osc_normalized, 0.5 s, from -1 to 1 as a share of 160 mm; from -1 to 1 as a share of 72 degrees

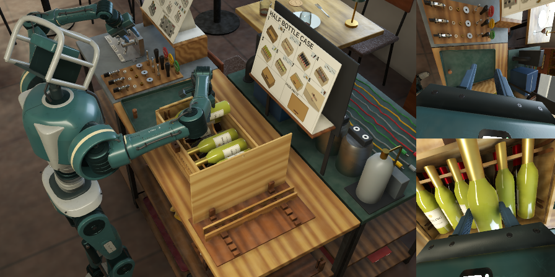R 546 -90 225, -1 1 -100, 12 99 0, 57. L 489 354 389, 52 11 -85, 80 -41 44, 40. Base. Camera -239 -1199 1483, 41 56 -72, 81 -59 0

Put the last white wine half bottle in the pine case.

[-0.004, 0.001, -0.068, -0.003, -0.003, 0.004, 0.14, 0.000, 0.000, 0.000, 0.000, 0.000, 0.000, 0.27, 0.000, 0.000, 0.000]
